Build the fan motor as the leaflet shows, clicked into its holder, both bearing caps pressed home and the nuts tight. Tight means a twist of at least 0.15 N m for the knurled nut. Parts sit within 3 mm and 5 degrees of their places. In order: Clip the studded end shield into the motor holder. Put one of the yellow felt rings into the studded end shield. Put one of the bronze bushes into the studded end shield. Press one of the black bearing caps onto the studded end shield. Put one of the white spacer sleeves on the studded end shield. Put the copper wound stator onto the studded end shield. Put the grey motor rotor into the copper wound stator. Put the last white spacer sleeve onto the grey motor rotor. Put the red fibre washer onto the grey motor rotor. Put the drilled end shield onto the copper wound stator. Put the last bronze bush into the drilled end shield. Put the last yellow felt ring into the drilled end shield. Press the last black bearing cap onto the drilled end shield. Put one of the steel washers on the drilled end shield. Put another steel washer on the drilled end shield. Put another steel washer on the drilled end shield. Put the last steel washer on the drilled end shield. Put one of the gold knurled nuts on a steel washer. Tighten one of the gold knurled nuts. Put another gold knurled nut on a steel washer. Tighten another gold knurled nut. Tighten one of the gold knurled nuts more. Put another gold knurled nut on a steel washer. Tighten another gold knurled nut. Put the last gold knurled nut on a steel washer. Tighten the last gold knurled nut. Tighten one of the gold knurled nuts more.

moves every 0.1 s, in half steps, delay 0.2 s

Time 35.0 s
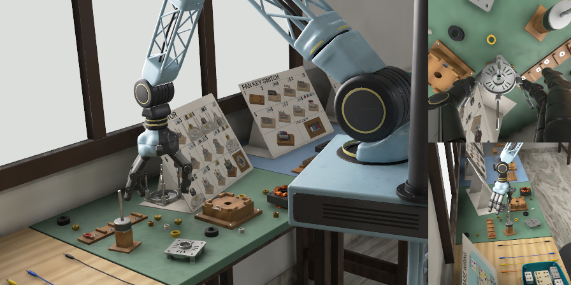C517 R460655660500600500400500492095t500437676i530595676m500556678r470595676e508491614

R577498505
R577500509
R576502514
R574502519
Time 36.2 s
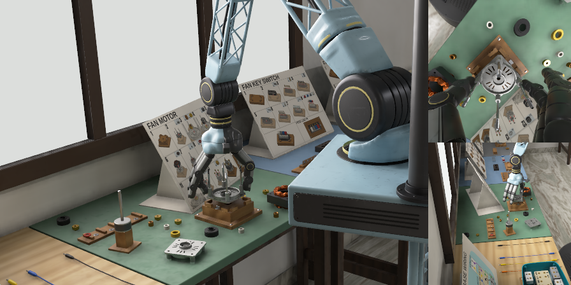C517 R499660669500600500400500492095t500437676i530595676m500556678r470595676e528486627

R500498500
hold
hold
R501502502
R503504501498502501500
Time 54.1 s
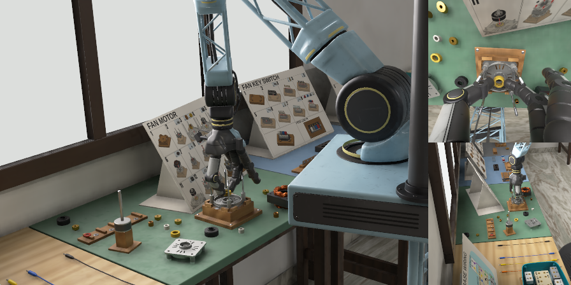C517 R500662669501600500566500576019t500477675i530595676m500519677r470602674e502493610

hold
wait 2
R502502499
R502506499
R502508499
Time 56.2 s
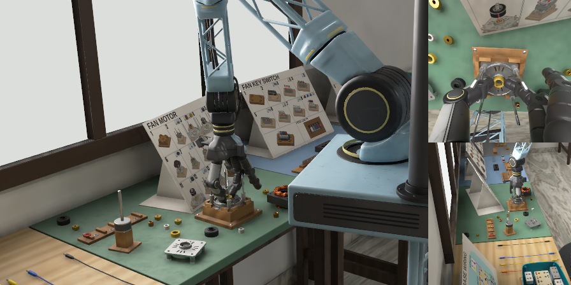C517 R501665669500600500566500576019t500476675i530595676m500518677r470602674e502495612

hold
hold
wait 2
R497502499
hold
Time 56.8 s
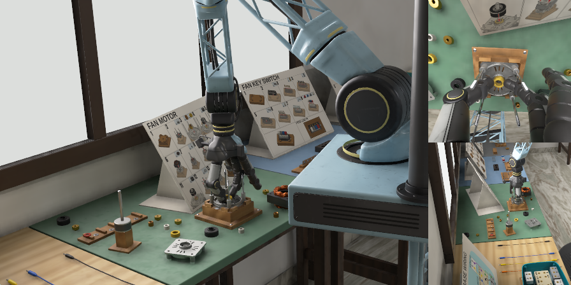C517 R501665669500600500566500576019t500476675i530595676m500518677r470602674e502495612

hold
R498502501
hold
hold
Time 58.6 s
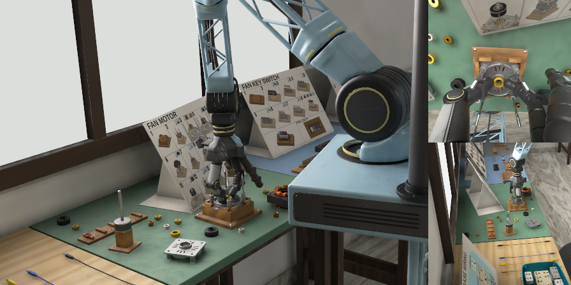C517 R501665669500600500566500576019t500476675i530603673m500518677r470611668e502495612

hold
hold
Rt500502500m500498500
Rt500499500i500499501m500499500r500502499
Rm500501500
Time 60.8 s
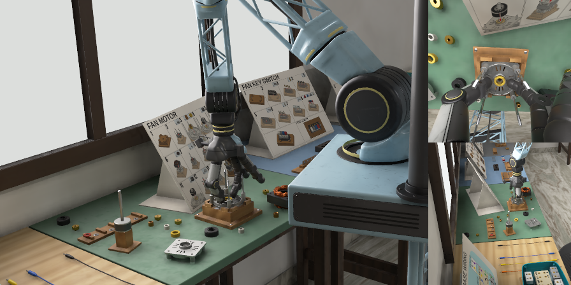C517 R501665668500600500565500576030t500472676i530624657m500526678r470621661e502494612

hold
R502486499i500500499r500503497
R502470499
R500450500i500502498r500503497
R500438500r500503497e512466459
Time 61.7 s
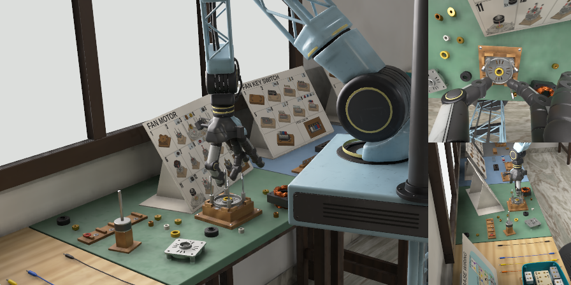C517 R502648668500600500566500575030t500472676i530623659m500526678r470619662e507484601

R540484495498528501500r500502498e511488491
R545494493499530498500r500501499e509492496
R549498491499532498500e508494499
R553500491500534500500
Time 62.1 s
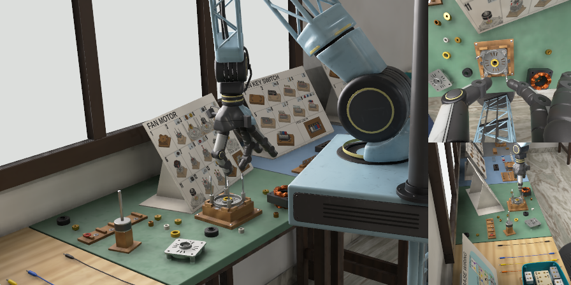C517 R510644667500600500579500562030t500472676i530623658m500526678r470624658e510481598

R553504491500534500500
R553506491499532498500
R547510492499532498500
R542518492500532500500
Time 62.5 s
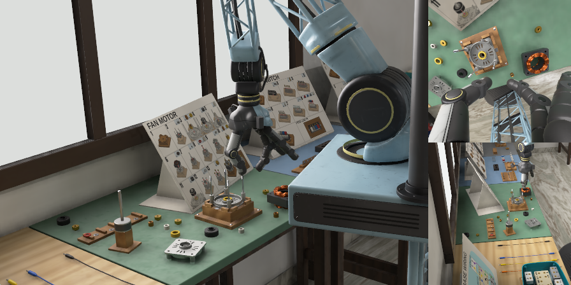C517 R521644665500600500592501540030t500472676i530623658m500526678r470624657e513480599

R540532495500530500500
R537546494500526500500
R527556497502522499500
R523560496502522499500
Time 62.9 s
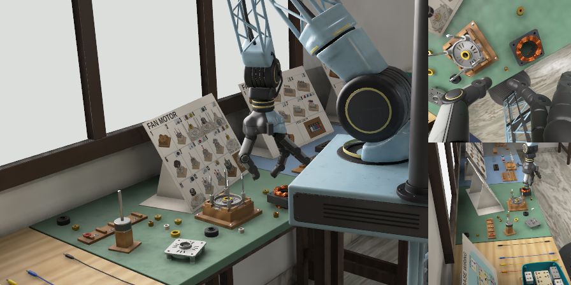C517 R530651664499600500598501518030t500472676i530623658m500526678r470624657e513483606

R517564494500520500500
R514564496500516500500
R508564499
R504562498500502500500e501540556
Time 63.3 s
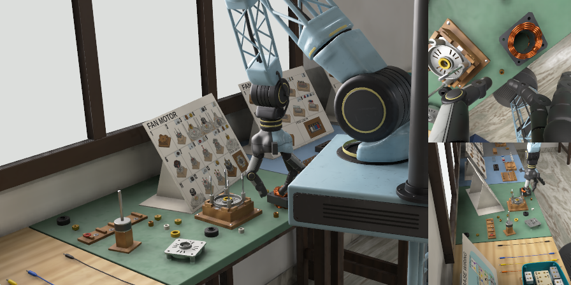C517 R534665663500600500600500504030t500472676i530623658m500526678r470624657e512490619

R502550499e501534546
R502536499
R502518499
hold
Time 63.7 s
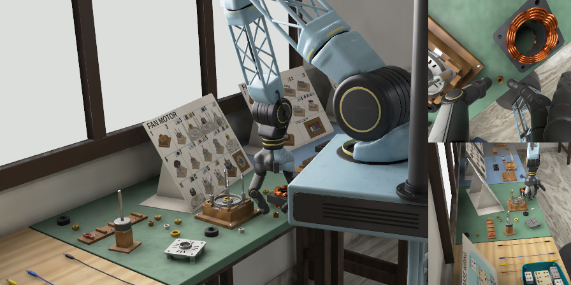C517 R534676662500600500600500503030t500472676i530623658m500526678r470624657e513498629

R498498501
hold
hold
hold
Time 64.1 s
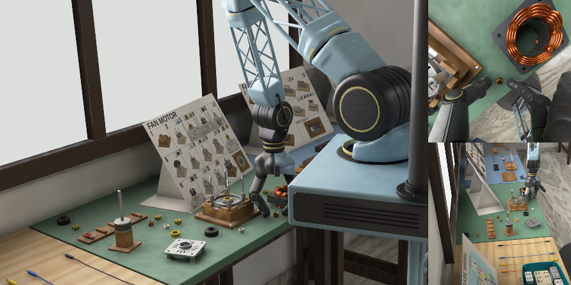C517 R535676663500600500600500503030t500472676i530623658m500526678r470624657e513498630

Rt500504499i500502498m500497500
R502502499t500506499m500496500
Rt500506500m500496500
Rt500505500i500502498m500496500
Rt500504500m500496500
Rt500505500m500496500
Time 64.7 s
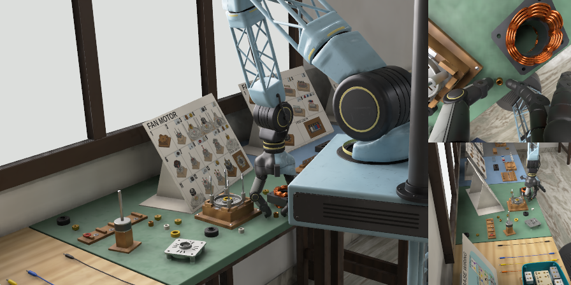C517 R535677663500600500600500503021t500477676i530623659m500522678r470624657e514498630

Rt500505500m500496500
Rt500505500m500496500
Rt500505500m500495500
Rt500502499m500497499r500499500
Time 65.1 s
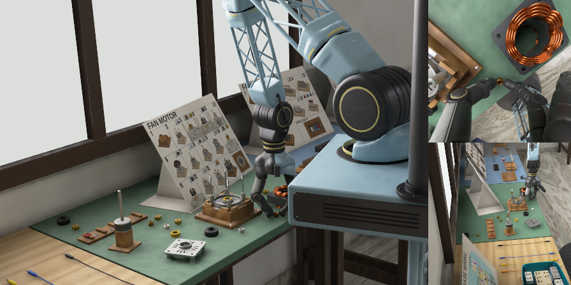C517 R535677663500600500600500503012t500483676i530622660m500517678r470624657e514498630

Rt500504498i500499500m500492497r500496503
Rt500506497i500495504m500490495r500493506
Ri500492506r500492506
Rt500507497i500494505m500490496r500492506
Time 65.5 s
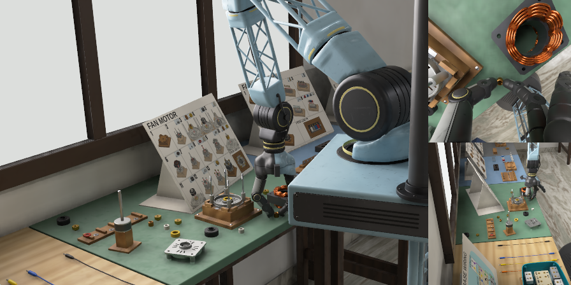C517 R535677663500600500600500503009t500483676i530617664m500516678r470621660e514498630

Ri500496503m500490497r500492506
Rr500492505
Ri500498501r500492505
Rr500492505
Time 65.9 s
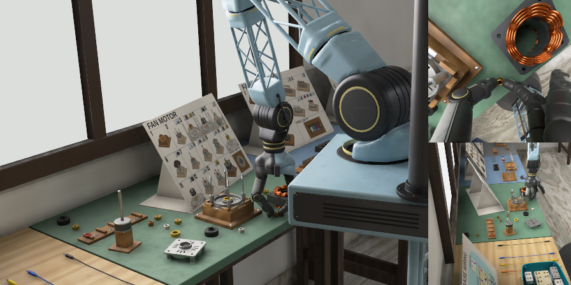C517 R535677663500600500600500503009t500484675i530610669m500516678r470610668e514498630

Rr500492505
R500496500i500497502r500492504
R500490500i500495503r500493503
R499486498i500496502r500494502
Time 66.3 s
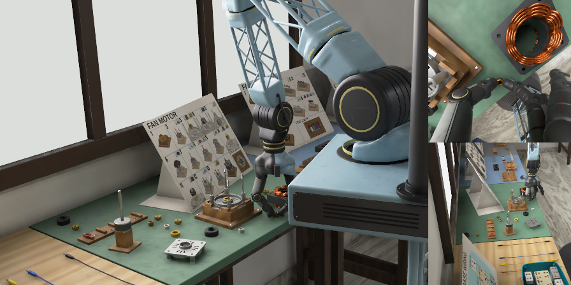C517 R535676663500600500600500503009t500484675i530607670m500516678r470600674e514498630

R499482498
R500480500i500498501r500498501
R501480502i500496502
R500482500
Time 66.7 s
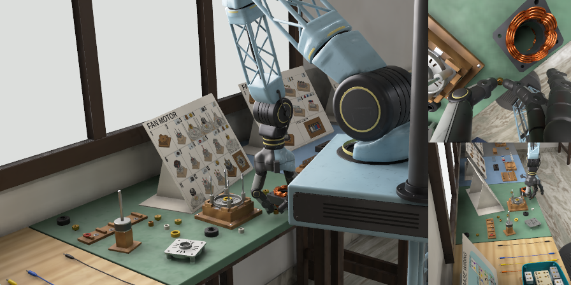C517 R535673662500600500600500503009t500484675i530603673m500516678r470594676e513495626

R502484499
R502490499i500497501
R500496500
hold
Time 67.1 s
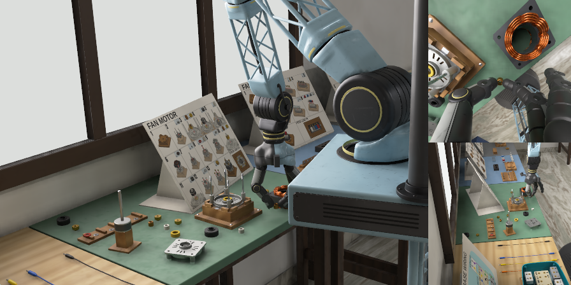C517 R535669662500600500600500503009t500484675i530599675m500516678r470594676e513493623

Ri500497501
hold
Rt500503500m500496499
Rt500498502i500530481m500503503r500530481
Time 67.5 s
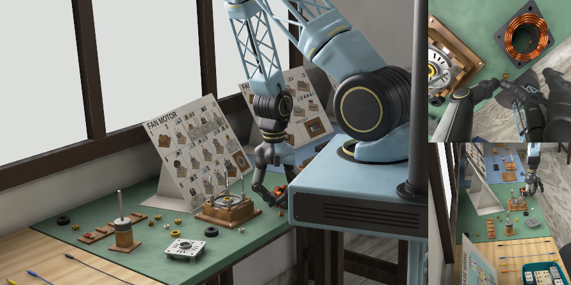C517 R535669663500600500600500503000t500488674i530595676m500509675r470594676e513493623

Rt500500502m500501503
R500500500500502500500t500502502m500499502r500523484
R500498500500508500500t500504500m500496500
R500494500500514500500t500502499i500502498m500496498r500502498
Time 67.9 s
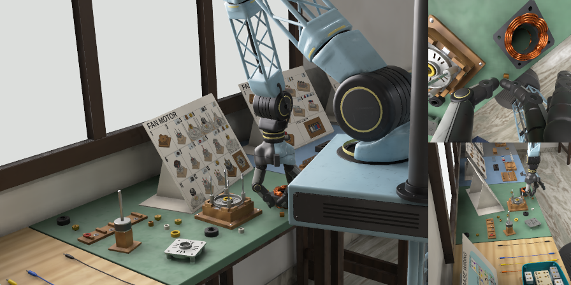C517 R535669663500600500600500502000t500488676i530623659m500510678r470622659e513493623

R502492499500524500500t500505498i500499501m500491496r500496503
R502490499500532500500t500507497i500494505m500488495r500493506
R503490501500534500500i500491507r500492506
R503490501500534500500i500491507r500492506
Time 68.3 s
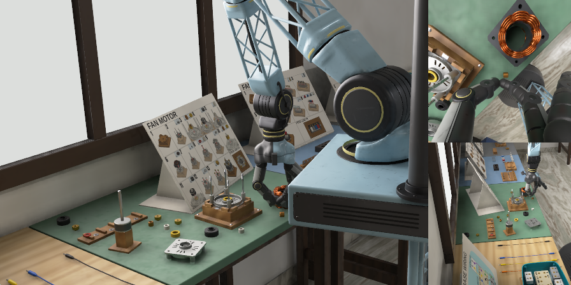C517 R535668662500600500599500485000t500489676i530621660m500508678r470621660e511493621

R504490500500534500500i500492506r500492506
R502490499500534500500i500492505r500492505
R502490499500534500500i500493504r500492505
R503490501500534500500i500494504r500492505
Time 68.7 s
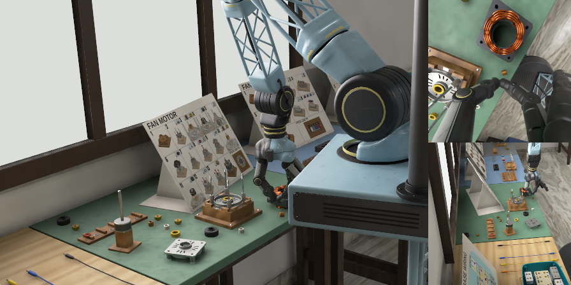C517 R536666662500600500592500461000t500489676i530610669m500508678r470611668e508493618

R503492501500534500500i500493504r500492505
R504492500500536500500r500492504
R504494500500534500500i500497501r500492504e480508485
R503494501500534500500i500497501r500494503e480508485
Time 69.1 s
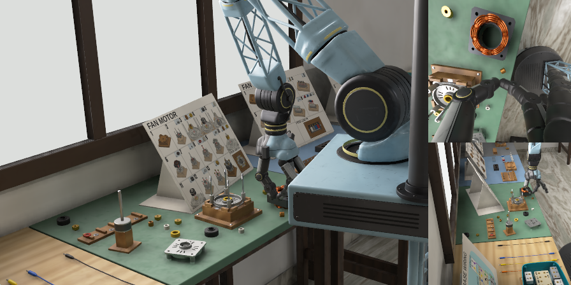C517 R536664662499600500578501438000t500489676i530601674m500508678r470601673e506493615

R503494501499534498500i500497501e485506487
R503494501499534498500i500496502e489504490
R504496500500534500500i500496502e488504492
R502496499500534500500i500497501
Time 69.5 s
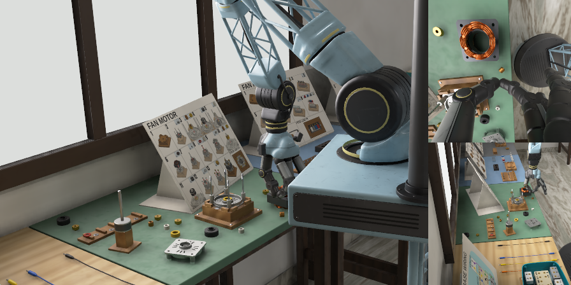C517 R537662663500600500560500420000t500489676i530598675m500508678r470595676e503494613

R502496499500534500500
R504496500500534500500
R504496500500534500500
R503496501500534500500
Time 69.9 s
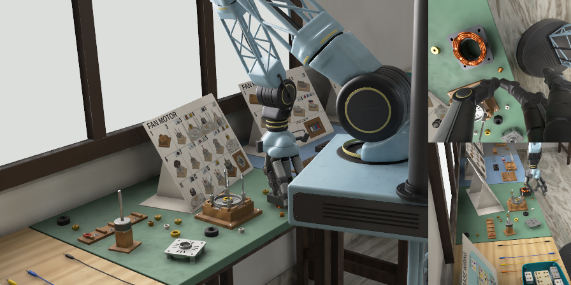C517 R538661662500600500537500407000t500489676i530594676m500508678r470595676e501495611

R503496501500534500500
R504496500500534500500
R504498500500528500500
R503498501500518500500
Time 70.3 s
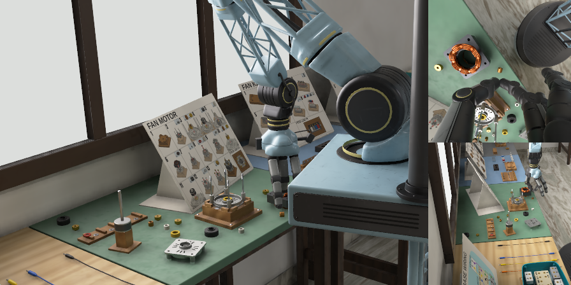C517 R538660663500600500512500401000t500489676i530594676m500508678r470595676e499496610

R502498499500510500500
hold
R500500500
hold
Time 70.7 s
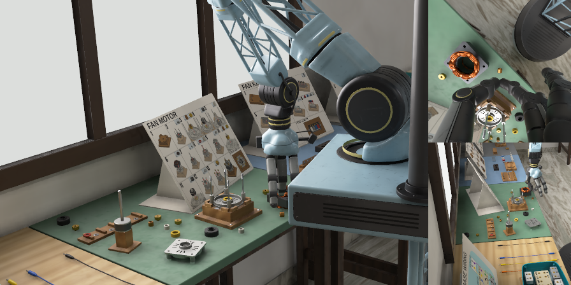C517 R539660663500600500502500400000t500489676i530594676m500508678r470595676e498497609

Rt500506498m500490496
Rt500495502i500505498m500502501r500505498
Rt500468509i500514493m500530508r500515492
Rt500442508i500522487m500561506r500523485
Rt500431499i500523484m500565500r500522485
Rt500447492m500544495r500515489
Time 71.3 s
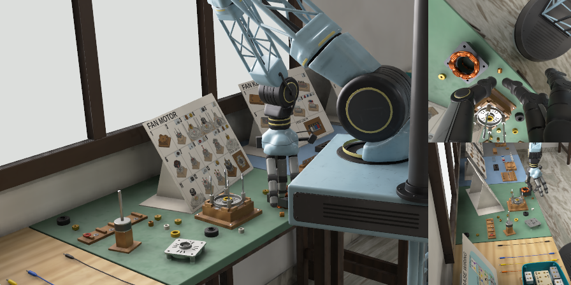C517 R539660663500600500502500400076t500451686i530612667m500550687r470613666e498497609

Ri500509493m500529492r500508493
Rt500484494m500516495
Rt500494498
Rt500497498m500501499r500501499
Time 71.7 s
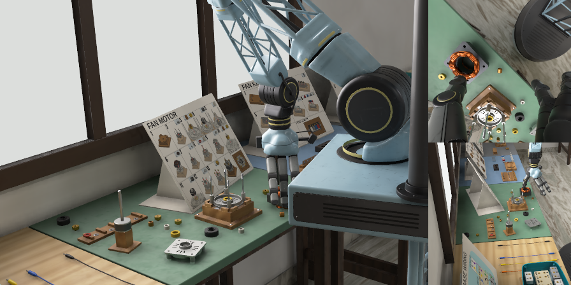C517 R539660663500600500502500400152t500412677i530625657m500587679r470624658e498497609

Rt500503499m500495500
Rt500506499m500491500
Rt500509499m500490499
Rt500510499m500490499
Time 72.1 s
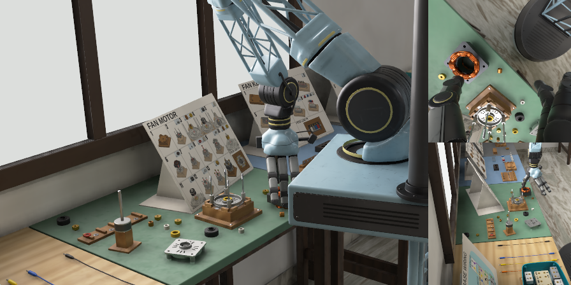C517 R539660663500600500502500400147t500413676i530625657m500583679r470625656e498497609

Rt500509500m500490500
Rt500508500m500490500
Rt500507500m500490500
Rt500507500m500489500
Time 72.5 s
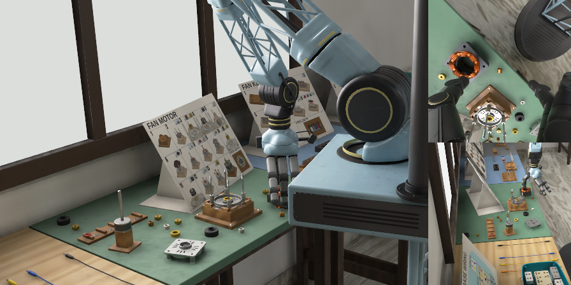C517 R539660663500600500502500400122t500424676i530625657m500570678r470625656e498497609

Rt500507500m500489500
Rt500508500m500489500
Rt500508500m500489500
Rt500509500m500489499
